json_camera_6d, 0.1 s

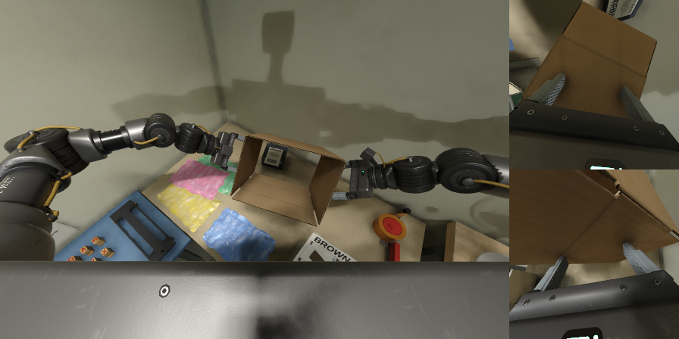R 250 38 570, -69 13 71, 34 -81 47, 100. L -30 -46 630, 83 24 51, 30 -95 -4, 100. Base. Head 0 56. Camera 785, 0 -56 -83
{"right": {"position": [0.250, 0.038, 0.570], "rotation": [-0.640, -0.570, -0.515, 0.342, -0.812, 0.473], "gripper": 0.100}, "left": {"position": [-0.030, -0.046, 0.630], "rotation": [-0.477, -0.187, 0.859, 0.302, -0.953, -0.040], "gripper": 0.100}, "base": [0.000, 0.000, 0.000], "head": [0.001, 0.977]}

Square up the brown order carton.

{"right": {"position": [0.243, 0.043, 0.567], "rotation": [-0.585, -0.672, -0.453, 0.374, -0.720, 0.585], "gripper": 0.100}, "left": {"position": [-0.022, -0.042, 0.626], "rotation": [-0.484, -0.079, 0.872, 0.340, -0.934, 0.105], "gripper": 0.100}, "base": [0.000, 0.000, 0.000], "head": [0.004, 0.978]}
